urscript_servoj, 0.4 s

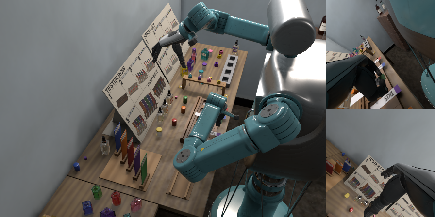R joints 101 6 -62 98 56 -115 76, 482 14 380, 0 0 -100, 100 0 0, 96, tips 15 -12 123, 21 106 124, 4 106 125. L joints 56 21 -84 124 47 -66 9, 268 -58 69, 0 0 -100, -4 100 0, 5, tips 17 -32 106, 18 -61 108, 6 -43 72. Torso joints 294. Base. Camera 148 934 1030, 27 -69 -67, -93 -36 0
servoj([1.7578, 0.1037, -1.0760, 1.7150, 0.9839, -2.0041, 1.3259]) # right
rq_move(0) # right
set_thumb([0.015, -0.012, 0.123]) # right
set_index([0.021, 0.106, 0.124]) # right
set_middle([0.004, 0.106, 0.125]) # right
servoj([0.9838, 0.3679, -1.4658, 2.1645, 0.8140, -1.1512, 0.1608]) # left
rq_move(243) # left
set_thumb([0.017, -0.032, 0.106]) # left
set_index([0.018, -0.061, 0.108]) # left
set_middle([0.006, -0.043, 0.072]) # left
set_torso([0.294])
set_base([0.000, 0.000, 0.0000])

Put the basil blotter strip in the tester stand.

servoj([1.7586, 0.1041, -1.0748, 1.7155, 0.9844, -2.0043, 1.3258]) # right
servoj([0.9389, 0.2524, -1.5309, 2.0035, 0.7309, -1.0816, 0.1531]) # left
rq_move(245) # left
set_thumb([0.017, -0.033, 0.106]) # left
set_index([0.018, -0.060, 0.108]) # left
